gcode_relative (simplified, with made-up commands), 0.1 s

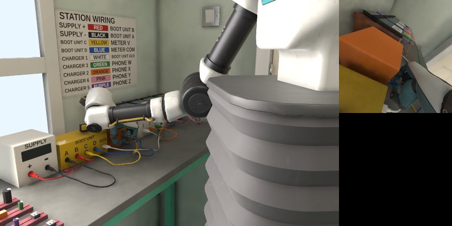R 364 -530 21, 3 -16 -99, -66 -74 10, 0, tips 18 35 106, 19 55 109, 7 45 64, -10 43 57, -21 41 52. Base. Camera 245 434 361, -5 -97 -23, -100 5 0

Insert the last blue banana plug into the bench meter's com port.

G91 G1 X1.0 Y-0.3 Z0.2 A0.0 B0.0 C0.0 S0.5
